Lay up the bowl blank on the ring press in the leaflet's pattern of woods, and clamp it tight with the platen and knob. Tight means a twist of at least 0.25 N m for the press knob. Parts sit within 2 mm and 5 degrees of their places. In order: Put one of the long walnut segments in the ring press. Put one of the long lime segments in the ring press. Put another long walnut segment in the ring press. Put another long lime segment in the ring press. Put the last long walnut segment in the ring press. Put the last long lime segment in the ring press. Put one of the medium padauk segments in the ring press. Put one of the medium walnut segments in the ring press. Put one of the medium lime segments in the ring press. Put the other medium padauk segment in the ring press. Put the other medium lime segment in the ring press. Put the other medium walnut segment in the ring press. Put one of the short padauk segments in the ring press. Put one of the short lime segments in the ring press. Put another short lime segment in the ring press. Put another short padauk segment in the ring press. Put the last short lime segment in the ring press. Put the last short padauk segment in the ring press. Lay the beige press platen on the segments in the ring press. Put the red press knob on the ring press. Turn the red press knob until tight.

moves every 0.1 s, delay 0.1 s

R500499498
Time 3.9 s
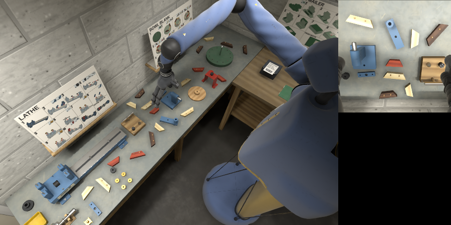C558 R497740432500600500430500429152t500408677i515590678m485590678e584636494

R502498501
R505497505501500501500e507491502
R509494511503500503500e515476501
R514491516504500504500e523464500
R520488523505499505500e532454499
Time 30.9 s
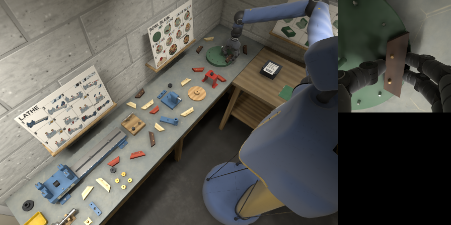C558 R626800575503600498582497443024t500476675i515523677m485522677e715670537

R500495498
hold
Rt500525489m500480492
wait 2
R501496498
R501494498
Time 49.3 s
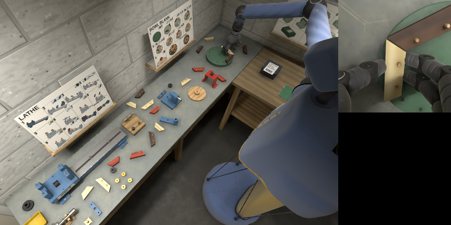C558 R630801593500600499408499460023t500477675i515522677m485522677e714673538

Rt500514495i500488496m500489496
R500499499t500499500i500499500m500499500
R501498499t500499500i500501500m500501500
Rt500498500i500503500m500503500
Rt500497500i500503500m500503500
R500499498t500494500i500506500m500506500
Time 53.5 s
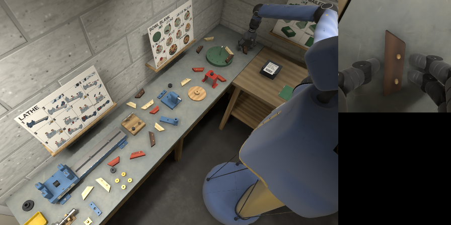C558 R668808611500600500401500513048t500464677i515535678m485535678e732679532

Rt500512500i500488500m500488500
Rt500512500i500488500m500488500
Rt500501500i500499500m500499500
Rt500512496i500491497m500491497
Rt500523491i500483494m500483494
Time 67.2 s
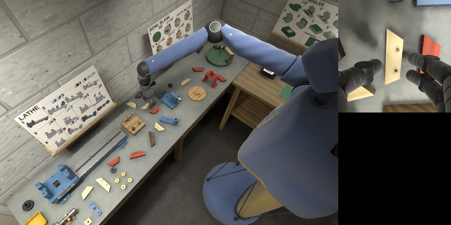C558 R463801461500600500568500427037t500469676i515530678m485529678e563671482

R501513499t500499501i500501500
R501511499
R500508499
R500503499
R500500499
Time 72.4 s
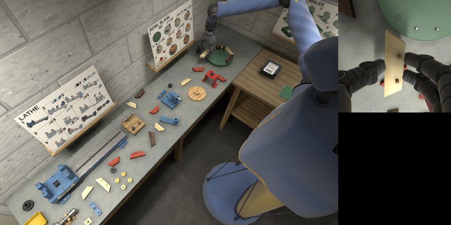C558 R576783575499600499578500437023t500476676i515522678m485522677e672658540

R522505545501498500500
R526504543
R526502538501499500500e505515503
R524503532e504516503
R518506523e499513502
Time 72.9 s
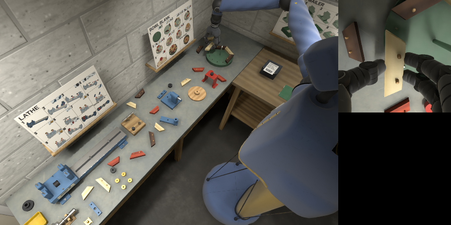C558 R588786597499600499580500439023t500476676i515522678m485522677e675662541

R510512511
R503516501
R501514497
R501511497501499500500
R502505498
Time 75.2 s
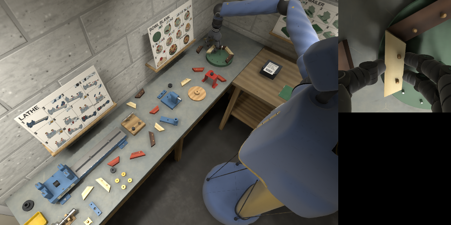C558 R592799601500600500579500439023t500476676i515522678m485522677e676670542

R500502498t500522492i500481492
R500501498
R500501498
R500502498
R500502498e497511501
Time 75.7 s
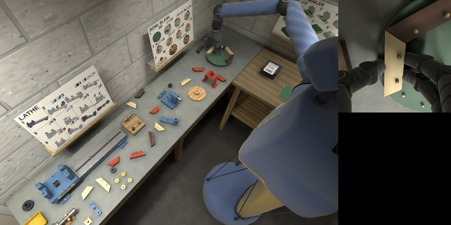C558 R592801600500600500579500439023t500476676i515522678m485522677e675671542

hold
Rt500521492
Rm500484495
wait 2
R500499498
R500498498t500516494i500486495m500488496
Rt500506499i500495499m500496499
Rt500499500i500501500m500501500
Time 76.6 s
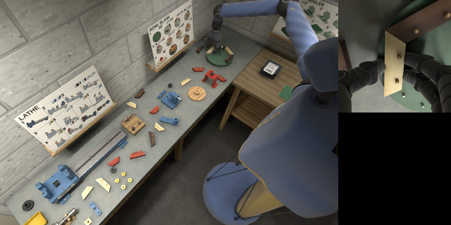C558 R592801600500600500579500439024t500476676i515522678m485522678e676672542

Rt500498500i500502500m500502500
Rt500497500i500503500m500503500
Rt500496500i500504500m500504500
Rt500493500i500507500m500506500
R500498499t500493500
Rt500497500m500504500
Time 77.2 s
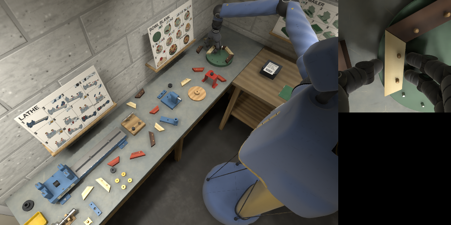C558 R592801600500600500579500439038t500468677i515529678m485528678e676672542

hold
Rt500501500
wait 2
R500493498
R500487498
R500480498
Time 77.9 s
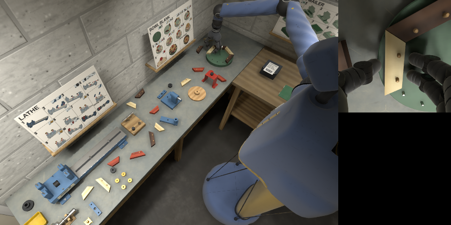C558 R592798600500600500579500439042t500467677i515531678m485531678e676671542

R499474497
R494470491500498500500
R488469483500497500500
R481470473500496500500
R476473464499495500500
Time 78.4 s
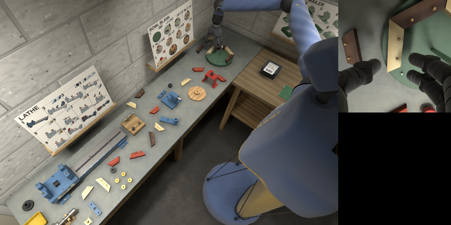C558 R587784594499600501582501442042t500467677i515531678m485531678e678664541

R477477457499494499500e491487498
R480482454500494499500t500499500i500501500m500501500e493488498
R482485452500495500500e495492498
R483488450499495500500i500501500e495495499
R482488449499495500500e492496499
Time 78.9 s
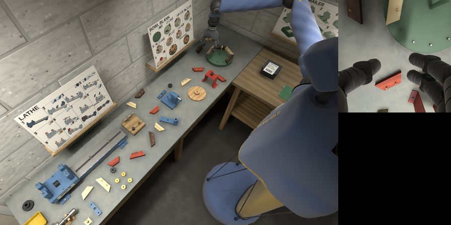C558 R577775572500600501587501450043t500466677i515532678m485532678e677658540

R480490449499495500500e488496499
R479494450499495500500e484498499
R476494451499495500500t500499500i500501500m500501500e480498499
R476496451499495500500e477499499
R475496452499494500500e475499498
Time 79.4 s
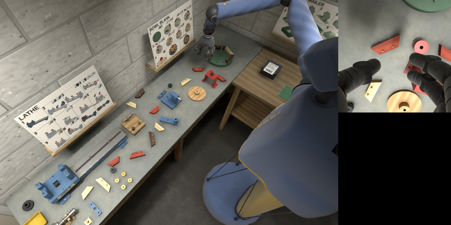C558 R565772545500600501591501459044t500466677i515533678m485533678e670654539

R474496453499494500500e473499497
R474497452499495500500t500499500i500501500m500501500e469492494
R474496453499495500500e467490493
R474496453499495500500e467494493
R473497453499495500500
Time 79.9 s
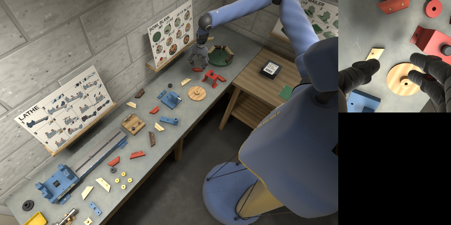C558 R550770517500600500595500469046t500465677i515534678m485534678e650649535

R473498454500495500500
R472498454500494500500
R472498454499494500500e464499489
R472498453499495501500e464499487
R473498452500495501500t500499500i500501500m500501500e463500486
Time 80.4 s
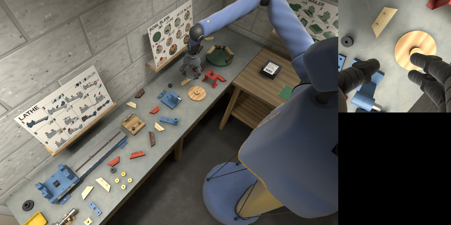C558 R535770492500600500598500479046t500465677i515534678m485534678e629648529

R474499454500495500500e463502485
R474499454500495500500e462503483
R474500453500495500500e463503482
R473500453500494501500i500501500m500501500e462503480
R473500452499495501500e462504479
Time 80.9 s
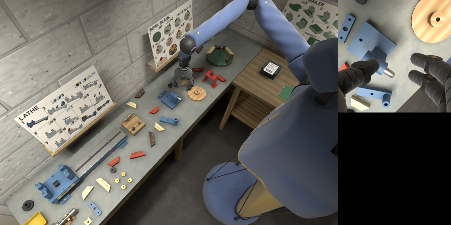C558 R520770467500600501599500489048t500464677i515535678m485535678e608648518

R474500452499495500500
R474501453500495500500
R473502454500495501500t500499500m500501500
R473502454500495501500
R473503454500494500500e464505469
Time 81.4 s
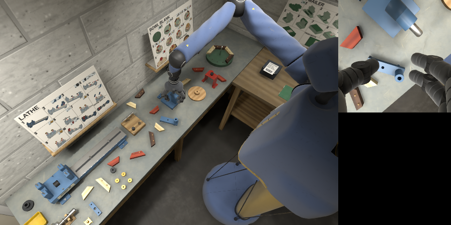C558 R507771444500600500600500497049t500463677i515535678m485535678e591649507

R474504454500494500500e465504467
R473505453500495501500t500499500i500501500e466506466
R472507455500495501500
R471509456500494501500
R471513458500495501500
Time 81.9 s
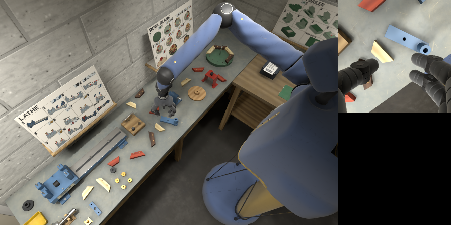C558 R490775417500600500600500509051t500462677i515536678m485536678e567653483

R473519459500495501500i500501500m500501500
R476523464500495501500
R478523468500495501500
R482520474500497501500
R487516480500498501500
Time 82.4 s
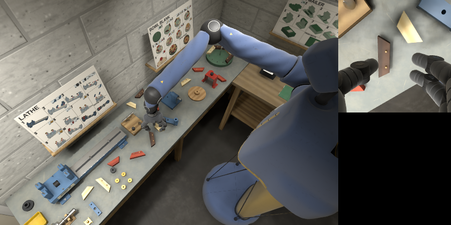C558 R476787399501600500598499518052t500462677i515537678m485537678e553662464

R491511487500498501500
R495507492
R498502497
hold
R501499499
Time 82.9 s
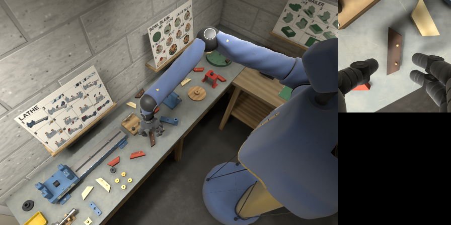C558 R473791395500600500598500519052t500462677i515537678m485537678e551665460

hold
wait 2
R501499500
R502499501
hold
hold
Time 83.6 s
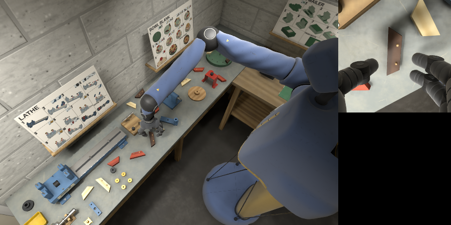C558 R474791395500600500598500519052t500462677i515537678m485537678e551666460

hold
R501503499
R500508500500499500500
R500514500t500504499i500497499m500497499e498508498
R500519500t500502500i500497500m500497500
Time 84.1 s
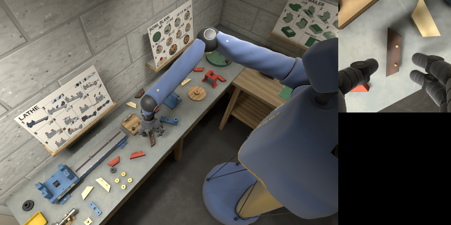C558 R474793395500600500598500520052t500462677i515537678m485537678e551667460

R501520500t500505499i500496499m500496499
R501518500t500500501i500499500m500499500
R500515500
R500514500t500500501m500501501
R501511500t500500499m500500501
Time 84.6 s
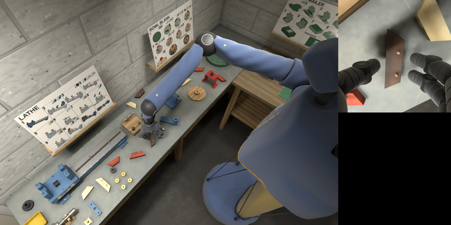C558 R473804395500600500598500520046t500465677i515533678m485533677e549673459

R501508499t500500499
hold
R501500499
Rt500503501i500497501m500495500
Rt500511501i500489501m500488500
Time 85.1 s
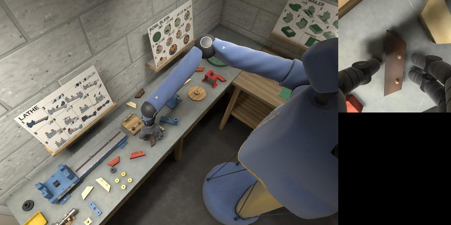C558 R473808395500600500598500520046t500465676i515534678m485533678e549676458

Rt500511500i500488500m500488500
Rt500504499i500497499m500497499
Rt500512496i500490497m500490497
Rt500521492i500484495m500483494
Rt500528488i500478492m500477492
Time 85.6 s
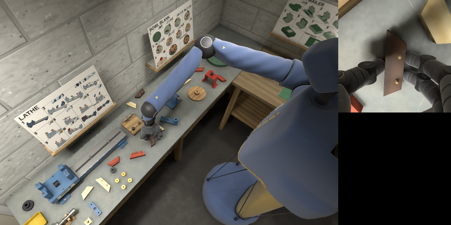C558 R473808395500600500598500520027t500475676i515524678m485524678e549676458

Rt500528487m500478491
Rt500527488i500479492m500478492
hold
Rt500526489
R501498500
R501494500
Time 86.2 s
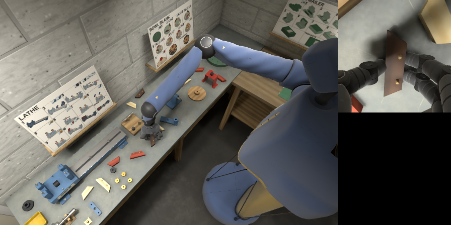C558 R473808395500600500598500520023t500477676i515523678m485522678e549676458

R501488499
R501480499t500525489i500480492m500479492
R502474500
R504470504
R507468509
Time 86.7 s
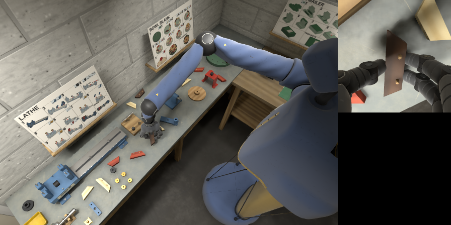C558 R474799395500600500598500520024t500476676i515523677m485522678e551669461

R513466519500499500500
R519465528
R523468534500499500500e524475533
R525472538500498499500e526477534
R526478539499498499500e528482535
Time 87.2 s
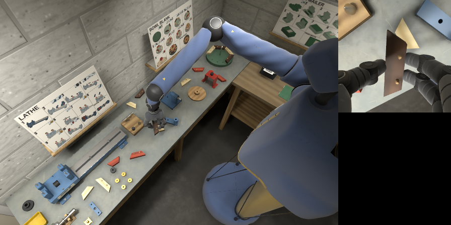C558 R482781409499600500598501522024t500476676i515523677m485522678e562655476

R526482541499498499500
R526486543500498499500
R526488544
R526491544500499499500
R524493544500498499500
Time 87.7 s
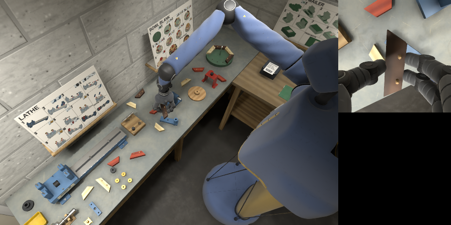C558 R497773433499600499597501525023t500476676i515523677m485522678e580648496

R523493544
R523493545501499499500e532492525
R524494545e533492524
R524496544500498499500e533496524
R525497544e534498524
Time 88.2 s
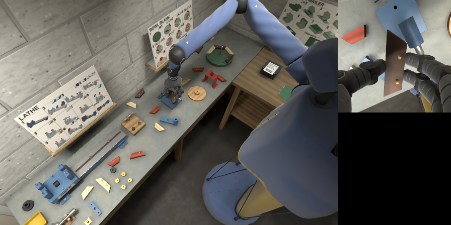C558 R510770459499600499596501528023t500476676i515523677m485522678e599644511

R525497544500499500500e534498522
R525498544501499500500
R526498543501498499500
R527500543
R526500543500499500500
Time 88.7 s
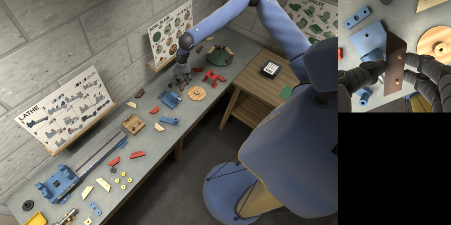C558 R524770484500600499595500531023t500476676i515523677m485522678e619643523

R527500543500499500500e536501515
R528500543501498500500e535499513
R527500542e533501513
R527501543500499499500e532503512
R527502542500499499500e531504510
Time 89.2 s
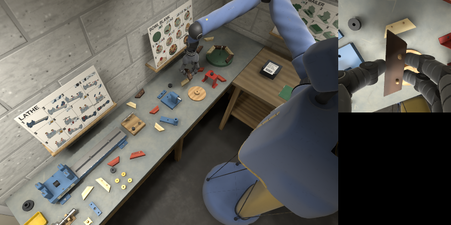C558 R537771506499600499594501533023t500476676i515523677m485522678e636642529

R529502543501498500500e532504510
R528500542e531504509
R529501541501499499500e529505507
R528503540500499499500e527506506
R528503541500498500500e526505506
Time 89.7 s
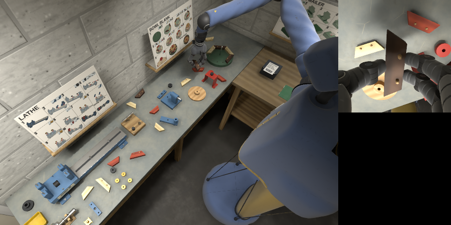C558 R554773532500600499593500536023t500476676i515523677m485522678e657644535

R529503541e527508507
R531503541501499500500e530520509
R531505541e529522508
R531507540501498499500
R530507540
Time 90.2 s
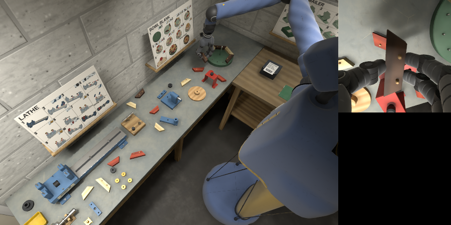C558 R569776554500600498592501538023t500477676i515523677m485522678e670650538

R530509538501499500500
R528512535501499500500
R526515532501499500500e515522505
R520518524501499500500e511525505
R514520515
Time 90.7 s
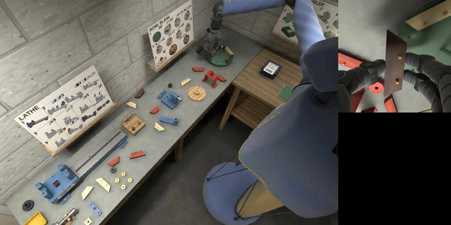C558 R586784576500600499591501541023t500477676i515523677m485522678e682659540

R508519506
R503517501
R502515498
R501510498
R500504498
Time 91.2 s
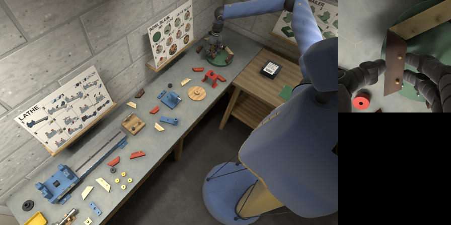C558 R589793579500600499591500541023t500477676i515523677m485522678e682664541

hold
hold
R500498499t500524490i500479492
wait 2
R500498498
R499498497
